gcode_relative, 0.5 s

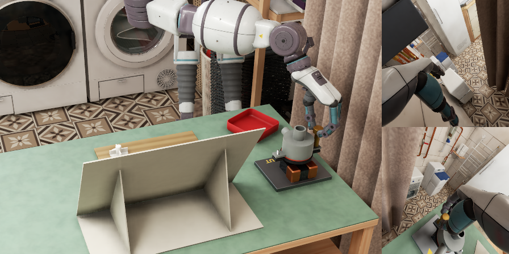R 850 157 139, 1 -1 -100, 78 63 0, 16, tips 23 39 152, 33 76 154, 8 76 153. L 572 776 199, 0 0 -100, -100 0 0, 119, tips 21 13 152, 30 -130 154, 6 -130 154. Camera 2231 -368 1035, -84 11 -53, 12 99 2

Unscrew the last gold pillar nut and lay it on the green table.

T1 G91 G1 X1.1 Y-1.3 Z-0.4 A0.3 B0.0 C36.5 S1.1
T1 M100 (thumb) -1.5 1.0 -0.2
T2 G91 G1 X0.2 Y-0.1 Z0.0
